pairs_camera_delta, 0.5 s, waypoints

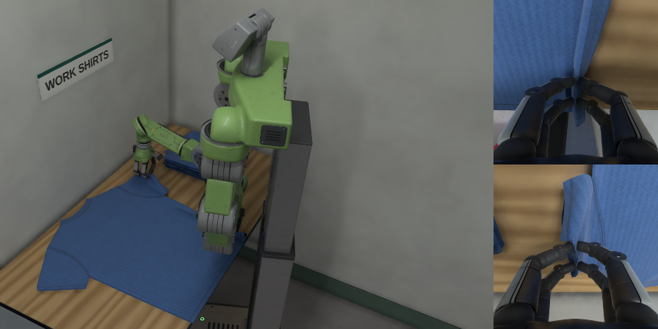R -440 43 2100, -9 80 60, -40 52 -76, 0, tips 18 -8 144, 18 7 144, -18 8 144, -18 -8 144. L -63 266 1933, -9 80 59, 40 -52 76, 0, tips 18 9 145, 18 -8 144, -18 -8 144, -18 8 144. Base. Camera 2195, 9 -80 -59

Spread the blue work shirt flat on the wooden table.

R: position x=-17 y=-6 z=-65 rotation rx=-0.2 ry=+0.1 rz=-0.1 thumb thumb_x=+0 thumb_y=+25 thumb_z=-16 index index_x=+0 index_y=-36 index_z=-25 middle middle_x=+0 middle_y=-36 middle_z=-25 ring ring_x=+0 ring_y=+36 ring_z=-25 | L: position x=-5 y=-1 z=-20 rotation rx=+0.0 ry=+0.0 rz=+0.1 grip=-1 thumb thumb_x=+0 thumb_y=-26 thumb_z=-17 index index_x=+0 index_y=+36 index_z=-25 middle middle_x=+0 middle_y=+36 middle_z=-25 ring ring_x=+0 ring_y=-36 ring_z=-25
